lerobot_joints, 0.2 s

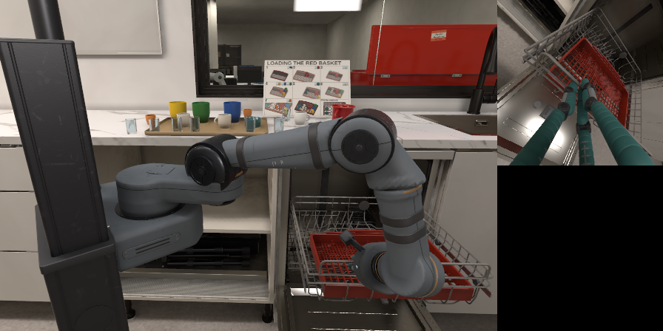R joints 44 19 67 96 35 75 -94, 495 -255 458, 51 65 -57, 35 45 82, 12. Torso joints 590. Base. Camera -113 -624 958, 55 77 -33, 81 -58 0
{"j1.pos": 44.1, "j2.pos": 18.9, "j3.pos": 66.9, "j4.pos": 96.4, "j5.pos": 35.4, "j6.pos": 74.7, "j7.pos": -94.2, "grip.pos": 9, "t1.pos": 590.3, "forward.pos": 0.0, "left.pos": 0.0, "turn_left.pos": 0.0}

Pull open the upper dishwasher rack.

{"j1.pos": 44.0, "j2.pos": 19.4, "j3.pos": 66.7, "j4.pos": 97.3, "j5.pos": 35.8, "j6.pos": 74.0, "j7.pos": -94.8, "grip.pos": 26, "t1.pos": 590.2, "forward.pos": 0.0, "left.pos": 0.0, "turn_left.pos": 0.0}
